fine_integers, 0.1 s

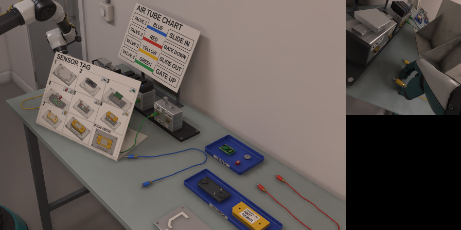R 344 -521 879, 1 -2 -100, -84 -55 0, 27, tips 15 26 124, 24 68 126, 6 68 125, -10 40 66, -21 39 59. Base. Camera -1443 -818 1858, 84 -8 -54, -7 -100 4
34397,-52132,87923,27513,-14905,327,2675,1520,2604,12390,2382,6769,12575,640,6788,12526,-1001,4003,6572,-2128,3884,5931,0,0,0

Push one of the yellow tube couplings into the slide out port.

34390,-52128,87342,27521,-14901,361,2686,1536,2608,12392,2383,6758,12574,642,6791,12523,-1008,4017,6571,-2099,3892,5891,-2,-2,5
